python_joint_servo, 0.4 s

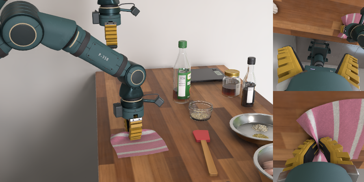R joints -12 57 -3 75 -22 53 14, 652 -71 12, 0 0 -100, 18 -98 1, 3. L joints -18 34 -1 74 -19 79 21, 603 99 261, 0 0 -100, 0 -100 0, 87. Torso joints 105. Camera 557 -1067 529, 10 93 -35, 99 -12 -2
right.servo_j([-0.204, 0.999, -0.049, 1.307, -0.387, 0.932, 0.238])
right.gripper.move(0.003)
left.servo_j([-0.307, 0.599, -0.023, 1.284, -0.329, 1.373, 0.371])
left.gripper.move(0.087)
torso.move(0.105)

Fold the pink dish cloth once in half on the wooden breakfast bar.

right.servo_j([-0.188, 0.979, -0.031, 1.307, -0.371, 0.952, 0.216])
right.gripper.move(0.006)
